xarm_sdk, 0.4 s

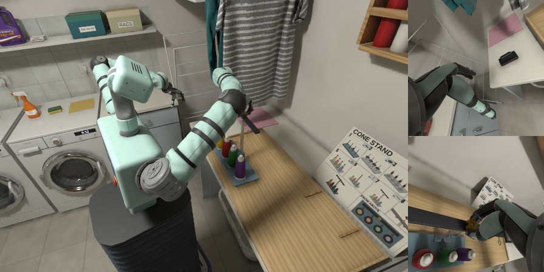R 532 15 317, -1 1 -100, 73 -68 -2, 19, tips 12 23 104, 20 55 105, 6 54 105. L 382 443 227, 0 0 -100, -94 -34 0, 81, tips 13 10 103, 18 -89 104, 3 -90 105. Base. Camera -52 -673 861, 38 70 -60, 86 -51 -6
right.set_servo_cartesian([532.2, 15.0, 317.3, -179.1, -0.2, 47.2])
right.set_gripper_position(198)
right.move_thumb(12.4, 23.1, 104.3)
right.move_index(19.9, 54.9, 104.9)
right.move_middle(5.9, 54.0, 105.1)
left.set_servo_cartesian([381.6, 443.3, 227.2, 179.7, 0.0, -69.8])
left.set_gripper_position(850)
left.move_thumb(12.7, 10.4, 103.3)
left.move_index(17.8, -89.0, 104.3)
left.move_middle(3.4, -89.5, 105.2)
base.move(0.0, 0.0, 0.0)

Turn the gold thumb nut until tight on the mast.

right.set_servo_cartesian([532.8, 16.6, 319.1, -179.7, 0.0, 25.2])
right.set_gripper_position(40)
right.move_thumb(14.2, 36.5, 100.3)
right.move_index(19.1, 50.7, 103.7)
right.move_middle(5.4, 47.1, 102.9)
left.set_servo_cartesian([382.0, 443.4, 227.0, 179.7, -0.1, -69.8])
left.move_thumb(12.7, 10.3, 103.3)
